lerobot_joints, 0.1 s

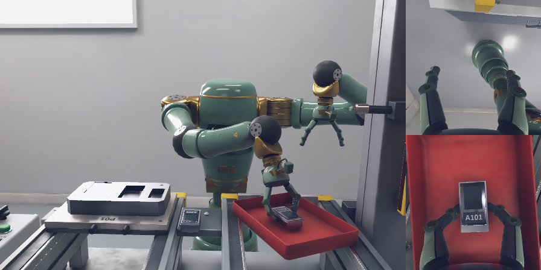R joints 85 -9 -56 52 43 -81 116, 567 103 921, 46 20 -87, 40 -92 0, 30, tips 0 -20 96, 0 21 96. L joints 101 68 -63 121 -72 115 -32, 320 236 1009, 0 0 -100, 0 -100 0, 83, tips 0 50 96, 0 -49 97. Torso joints 285. Camera 1227 -26 1215, -98 -4 -20, -5 100 0
{"right_j1.pos": 84.8, "right_j2.pos": -8.6, "right_j3.pos": -55.8, "right_j4.pos": 51.6, "right_j5.pos": 42.8, "right_j6.pos": -81.4, "right_j7.pos": 116.1, "right_grip.pos": 36, "right_thumb_x.pos": 0.0, "right_thumb_y.pos": -20.3, "right_thumb_z.pos": 96.0, "right_index_x.pos": 0.0, "right_index_y.pos": 20.6, "right_index_z.pos": 96.4, "left_j1.pos": 101.2, "left_j2.pos": 67.9, "left_j3.pos": -62.9, "left_j4.pos": 121.3, "left_j5.pos": -71.7, "left_j6.pos": 115.0, "left_j7.pos": -32.2, "left_grip.pos": 100, "left_thumb_x.pos": 0.0, "left_thumb_y.pos": 49.7, "left_thumb_z.pos": 96.4, "left_index_x.pos": 0.0, "left_index_y.pos": -49.3, "left_index_z.pos": 96.7, "t1.pos": 284.8}

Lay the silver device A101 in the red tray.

{"right_j1.pos": 84.5, "right_j2.pos": -8.5, "right_j3.pos": -55.9, "right_j4.pos": 51.7, "right_j5.pos": 42.6, "right_j6.pos": -81.2, "right_j7.pos": 116.2, "right_grip.pos": 19, "right_thumb_x.pos": 0.0, "right_thumb_y.pos": 1.3, "right_thumb_z.pos": 87.2, "right_index_x.pos": 0.0, "right_index_y.pos": -10.3, "right_index_z.pos": 81.6, "left_j1.pos": 101.1, "left_j2.pos": 67.9, "left_j3.pos": -62.9, "left_j4.pos": 121.3, "left_j5.pos": -71.7, "left_j6.pos": 115.0, "left_j7.pos": -32.2, "left_grip.pos": 100, "left_thumb_x.pos": 0.0, "left_thumb_y.pos": 49.7, "left_thumb_z.pos": 96.4, "left_index_x.pos": 0.0, "left_index_y.pos": -49.3, "left_index_z.pos": 96.7, "t1.pos": 284.9}
